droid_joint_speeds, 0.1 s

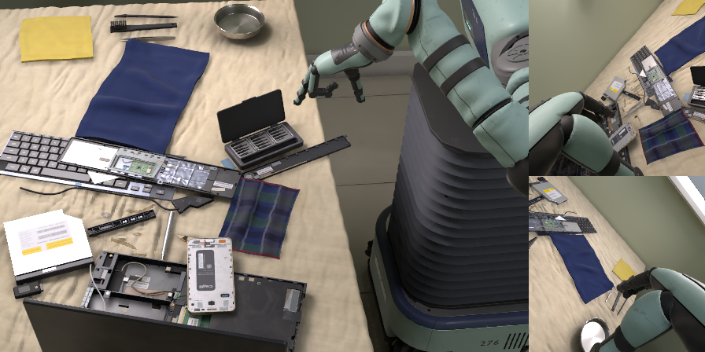R joints 128 77 -64 125 131 -116 117, 468 -144 291, 0 0 -100, 100 0 0, 81, tips 13 -10 103, 18 89 104, 3 90 105. L joints 87 98 -28 124 127 -110 88, 482 287 272, 0 0 -100, -100 0 0, 61, tips 13 11 103, 13 -89 104, 5 -37 67. Torso joints 107. Camera 725 1306 1171, -10 -69 -72, -99 11 3

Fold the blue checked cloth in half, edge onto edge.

[0.00, 0.00, 0.00, 0.00, 0.00, 0.00, 0.00, 0.00, 0.000, 0.000, 0.000, 0.000, 0.000, 0.000, 0.000, 0.000, 0.000, 0.00, 0.00, 0.00, 0.00, 0.00, 0.00, 0.00, 0.27, 0.000, 0.000, 0.000, -0.001, 0.016, -0.002, 0.000, 0.000, 0.000, 0.000]
